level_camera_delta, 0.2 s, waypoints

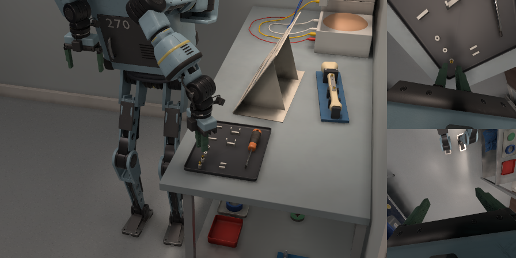R -408 857 1710, 0 100 0, 96 0 -29, 110. L 4 991 1393, 0 100 0, 50 0 -87, 20. Base. Camera 1060, -1 55 83, 100 2 0

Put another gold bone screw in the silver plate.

R500500500 L500507500500500500500 B500500500
